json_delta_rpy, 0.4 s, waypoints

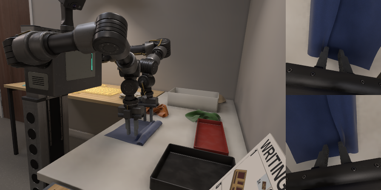R 438 -38 810, 10 0 -100, 100 0 10, 26. L 439 162 809, 11 0 -99, -99 1 -11, 26. Base. Camera 765 -765 1161, -36 91 -22, 93 38 5

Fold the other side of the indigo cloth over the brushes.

{"right": {"position": {"x": -38.7, "y": 1.1, "z": 1.8}, "rotation": {"roll": -0.1, "pitch": 5.1, "yaw": 0.1}}, "left": {"position": {"x": -38.7, "y": 2.3, "z": 2.6}, "rotation": {"roll": 0.4, "pitch": 5.3, "yaw": -0.1}}}
